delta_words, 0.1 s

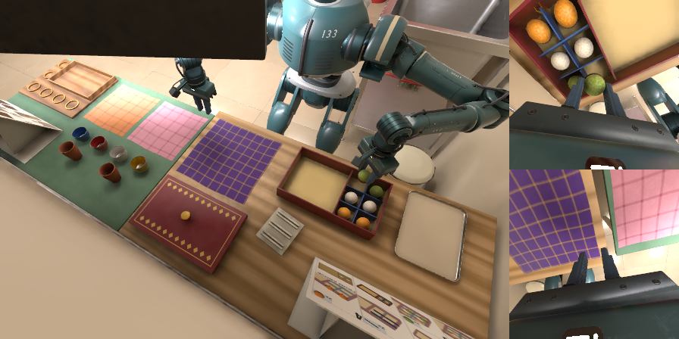R -215 664 683, 0 100 0, -86 0 51, 26. L 308 688 406, 0 100 0, -31 1 95, 36. Base. Camera 785, -4 85 53, 100 5 0

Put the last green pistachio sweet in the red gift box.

L left 5 down 1 away 6 tipaway 0 close 3
